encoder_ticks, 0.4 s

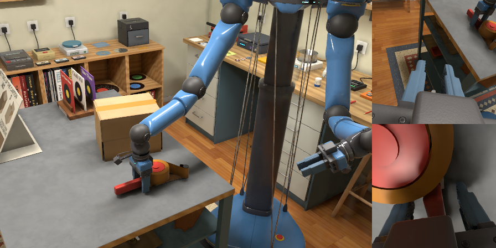R joints 23 40 42 0 -81 -163, 604 -441 18, 1 0 -100, 65 76 0, 63. L joints 12 24 87 62 -90 -67, 637 133 242, 35 -83 -44, -92 -38 0, 26. Torso joints 770. Base. Camera 1703 23 931, -85 -23 -48, -27 96 3
2312,2499,2528,2047,1121,194,63,2184,2319,3037,2753,1025,1286,26,770,0,0,2048

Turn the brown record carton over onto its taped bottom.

2312,2500,2526,2047,1122,194,70,2184,2320,3036,2753,1024,1287,70,770,0,0,2048
